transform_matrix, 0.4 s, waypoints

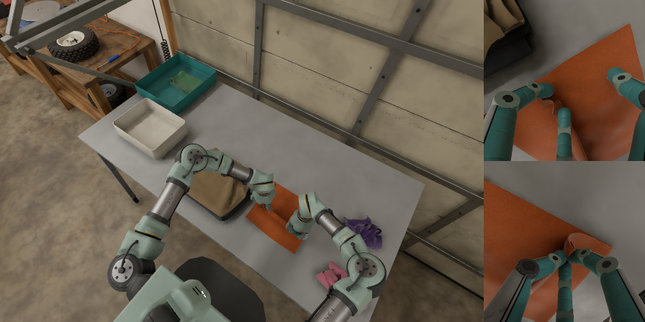R 532 -85 863, -6 0 -100, -100 1 6, 4, tips 0 -5 148, 9 7 148, -10 7 148. L 577 100 851, 17 0 -98, 98 -1 17, 60, tips 0 66 146, 21 -12 146, -21 -12 146. Base. Camera 88 -130 1959, 45 33 -83, 58 -81 0
right matrix: -0.011 -0.998 -0.063 0.532 -1.000 0.011 0.000 -0.085 0.000 0.063 -0.998 0.863; gripper: 0.004; thumb: 0.000 -0.005 0.148; index: 0.009 0.007 0.148; middle: -0.010 0.007 0.148
left matrix: 0.006 0.985 0.174 0.577 1.000 -0.006 0.001 0.100 0.002 0.174 -0.985 0.851; gripper: 0.060; thumb: 0.000 0.066 0.146; index: 0.021 -0.012 0.146; middle: -0.021 -0.012 0.146
base: 0.000 0.000 0.000

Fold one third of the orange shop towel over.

right matrix: -0.010 -0.986 -0.168 0.550 -1.000 0.010 0.001 -0.087 0.001 0.168 -0.986 0.864; gripper: 0.000; thumb: 0.000 0.005 0.143; index: -0.002 -0.001 0.142; middle: 0.000 0.000 0.141
left index: 0.022 -0.013 0.147; middle: -0.021 -0.013 0.147
